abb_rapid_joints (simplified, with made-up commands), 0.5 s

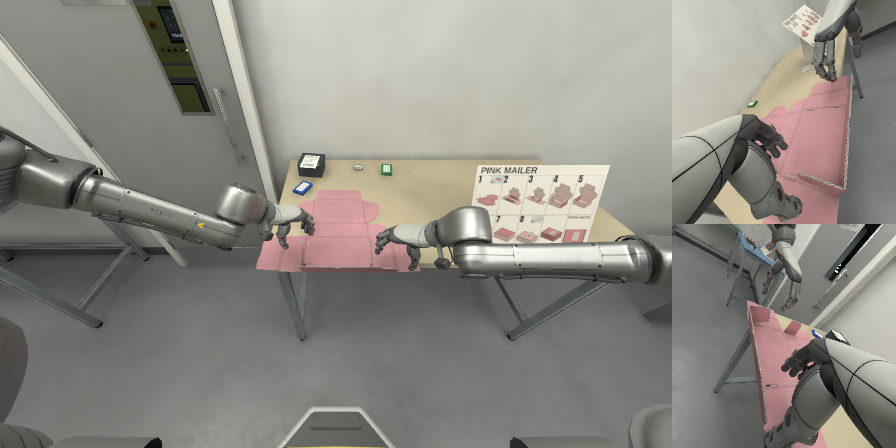R joints 56 73 -82 132 39 -36 41, 525 -171 105, 4 4 -100, 62 78 6, 86, tips 10 0 134, 25 103 136, 6 103 135, -11 103 131. L joints 88 62 -116 121 24 -25 76, 587 116 123, 4 -3 -100, -69 73 -5, 68, tips 12 -10 134, 25 -96 135, 6 -92 135, -11 -92 131. Torso joints 816. Base. Head 0 45. Camera 138 0 637, 70 0 -71, 0 -100 0
T_ROB_R: MoveAbsJ [55.6,72.6,-81.7,132.3,39.3,-36.3,40.7], v10, fine, tool0;
T_ROB_R: g_MoveTo 86.1;
T_ROB_R: Set_thumb [10.4,0.3,133.6];
T_ROB_R: Set_index [24.6,102.6,136.3];
T_ROB_R: Set_middle [6.4,102.7,135.2];
T_ROB_R: Set_ring [-11.1,103.1,131.4];
T_ROB_L: MoveAbsJ [88.3,61.8,-116.0,121.1,23.5,-25.2,76.2], v10, fine, tool0;
T_ROB_L: g_MoveTo 67.7;
T_ROB_L: Set_thumb [11.9,-9.9,134.0];
T_ROB_L: Set_index [24.8,-96.0,135.5];
T_ROB_L: Set_middle [6.4,-91.5,135.4];
T_ROB_L: Set_ring [-11.4,-91.7,131.4];
Set_torso [815.9];
Set_base [0.0,0.0,0.0];
Set_head [0.0,44.9];

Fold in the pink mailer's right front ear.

T_ROB_R: MoveAbsJ [37.6,82.3,-76.5,135.1,25.1,-28.6,44.5], v200, fine, tool0;
T_ROB_R: g_MoveTo 80.7;
T_ROB_R: Set_thumb [10.4,2.3,133.6];
T_ROB_R: Set_index [24.7,100.8,135.6];
T_ROB_R: Set_middle [6.4,98.3,135.2];
T_ROB_R: Set_ring [-11.1,99.7,131.4];
T_ROB_L: MoveAbsJ [101.5,48.4,-130.4,107.4,35.3,0.2,61.8], v150, fine, tool0;
T_ROB_L: g_MoveTo 86.9;
T_ROB_L: Set_thumb [9.9,0.0,134.1];
T_ROB_L: Set_index [24.9,-107.1,135.6];
T_ROB_L: Set_middle [6.4,-101.7,135.5];
T_ROB_L: Set_ring [-11.4,-103.0,131.5];
Set_base [0.0,0.1,0.0];
